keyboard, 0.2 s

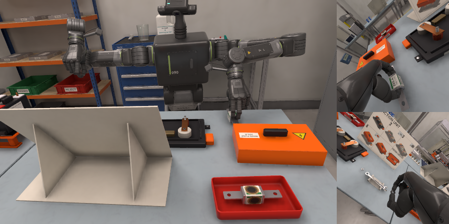R -394 275 906, 0 100 0, -1 0 -100, 1, tips 18 35 106, 19 58 107, 7 45 62, -10 43 56, -22 42 51. L 228 429 775, 0 100 0, 2 0 100, 45, tips 15 -17 124, 24 -77 125, 6 -77 125, -10 -40 63, -21 -40 57. Base. Camera 467, -4 46 89, 100 8 0

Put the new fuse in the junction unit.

R> x1 L> d1 r22 x15 thumb 0 -1 0 index 0 2 0 middle 0 2 0 ring 0 0 -1
